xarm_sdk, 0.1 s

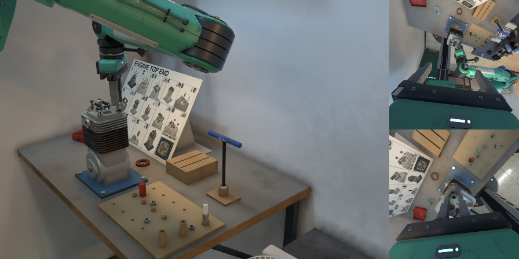R 415 -133 249, 0 -1 -100, -86 -51 0, 21. L 603 -61 558, -55 -7 -83, -1 -100 9, 110. Base. Camera -347 -987 610, 74 56 -38, 60 -80 -1
right.set_servo_cartesian([415.3, -133.4, 248.9, -179.9, -0.4, -59.1])
right.set_gripper_position(164)
left.set_servo_cartesian([603.4, -60.8, 558.4, 173.9, 33.3, -4.0])
left.set_gripper_position(850)
base.move(0.0, 0.0, 0.0)

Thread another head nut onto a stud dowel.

right.set_servo_cartesian([412.6, -137.6, 269.0, -180.0, -0.3, -57.6])
left.set_servo_cartesian([603.4, -60.5, 558.5, 173.9, 33.3, -4.0])
base.move(0.1, 0.1, 0.0)
